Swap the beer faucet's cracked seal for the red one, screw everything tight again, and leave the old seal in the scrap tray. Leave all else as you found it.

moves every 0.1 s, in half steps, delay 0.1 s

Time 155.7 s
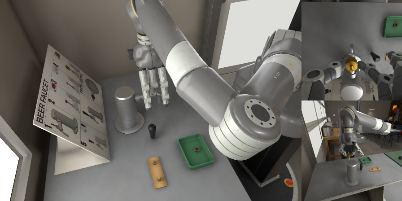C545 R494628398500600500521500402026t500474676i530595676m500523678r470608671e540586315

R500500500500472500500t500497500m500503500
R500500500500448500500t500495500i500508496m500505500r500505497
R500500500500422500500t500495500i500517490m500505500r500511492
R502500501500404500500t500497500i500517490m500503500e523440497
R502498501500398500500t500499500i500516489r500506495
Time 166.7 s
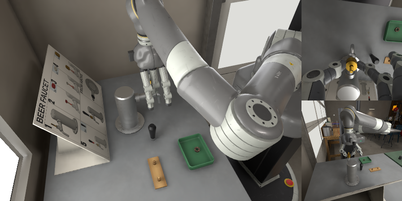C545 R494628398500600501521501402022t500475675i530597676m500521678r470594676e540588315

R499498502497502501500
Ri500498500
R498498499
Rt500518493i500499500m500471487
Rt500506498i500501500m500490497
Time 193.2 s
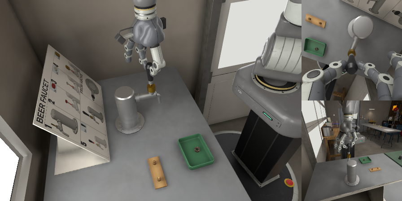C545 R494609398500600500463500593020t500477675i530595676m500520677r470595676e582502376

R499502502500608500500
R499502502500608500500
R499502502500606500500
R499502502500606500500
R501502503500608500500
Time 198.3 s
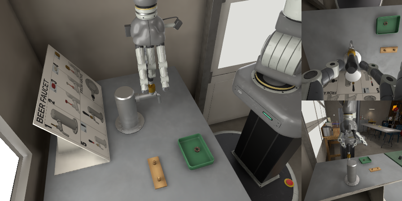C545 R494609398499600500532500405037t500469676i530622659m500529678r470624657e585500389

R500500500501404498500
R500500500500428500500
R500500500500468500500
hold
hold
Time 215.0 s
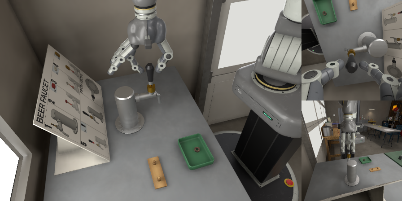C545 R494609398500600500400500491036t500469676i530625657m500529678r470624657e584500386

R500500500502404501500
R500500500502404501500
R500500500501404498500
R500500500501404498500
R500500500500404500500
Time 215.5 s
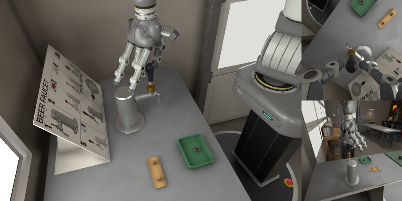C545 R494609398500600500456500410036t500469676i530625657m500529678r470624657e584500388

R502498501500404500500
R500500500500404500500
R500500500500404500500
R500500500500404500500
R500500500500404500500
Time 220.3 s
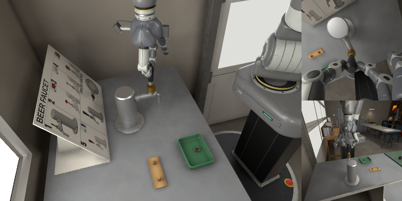C545 R494610398500600500545500589020t500476674i530596676m500520676r470608670e579506362

R500498500500604500500
R499498502500602500500
R499498502500602500500e466554421
R499500502500604500500
R499498502500598500500
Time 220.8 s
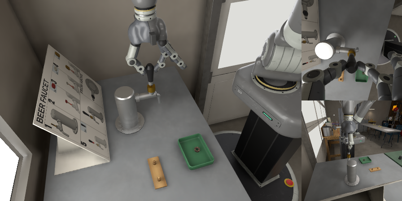C545 R494610398500600500599500510020t500477674i530596676m500520676r470608670e570520338

R500498500500582500500
R499498502499568502500
R499498502500556500500e478536471
R500498500500548500500
R500498500500540500500
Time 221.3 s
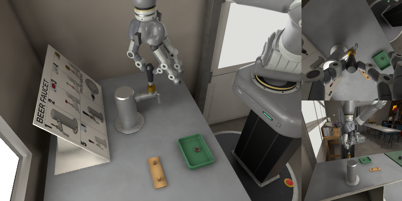C545 R494610398500600500586500450020t500477674i530596676m500520677r470608670e563533327

R500498500500534500500
R501498503500528500500
R501498503500520500500
R501498503500512500500
hold
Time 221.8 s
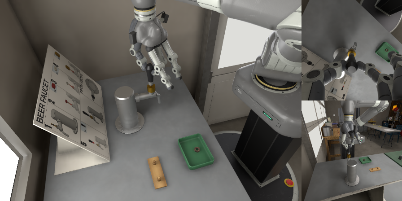C545 R494610398500600500575500434020t500477674i530596676m500520677r470608670e560537325

hold
Rt500521491i500499500m500467484
Rt500505498i500499500m500491497
Rt500499500i500501500m500501500
R500496500t500498500i500501500m500502500
R500488500t500497500m500502500
R501474498t500495500i500503498m500505500r500502499
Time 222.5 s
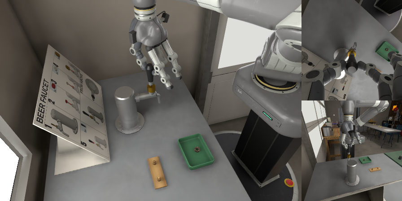C545 R494609398500600500574500433025t500475675i530596676m500523677r470608670e560537325

R504456500t500484500i500515491m500515500r500508494
R509444501t500482501i500517490m500516501r500507495
R523440500t500488501i500519488r500512490
R539438500i500514490m500505500e549466511
R557442502i500511492r500507495e559468507
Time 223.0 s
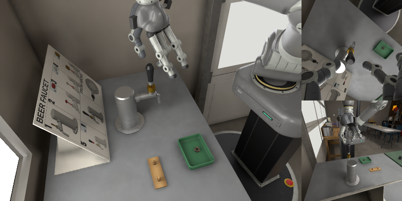C545 R498595398500600500574500432058t500458676i530616664m500540678r470615665e568530327

R564450501e559476503
R554464500i500503497r500505496e548482501
R539476500i500502498r500506494
R521488501
Ri500505496
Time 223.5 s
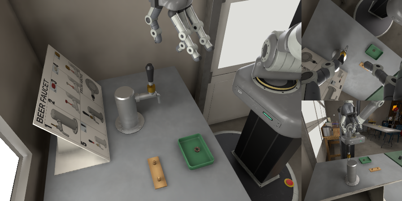C545 R511585398499600500573501432060t500457676i530621660m500540678r470622659e579527327

R500500500r500503497
Ri500502498r500503497
Rr500503497
Rr500503497
Rr500503497
Rr500503497
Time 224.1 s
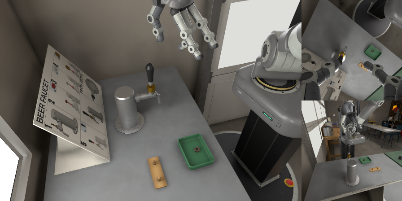C545 R512584398500600500573500432060t500457676i530625656m500540678r470616664e580526327

hold
Rr500505496
hold
hold
Rr500505496
Rr500505496
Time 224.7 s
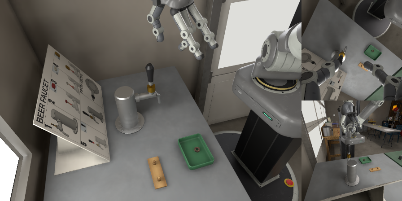C545 R511584398500600500573500432060t500457676i530625656m500540678r470621660e580526327

hold
hold
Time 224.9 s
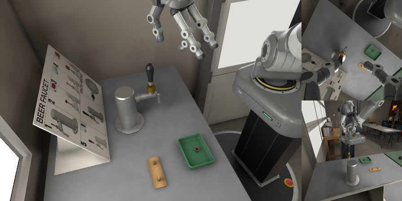C545 R511584398500600500573500432060t500457676i530625656m500540678r470623658e580526327

hold
Rr500502498
hold
hold
Rr500503497
done
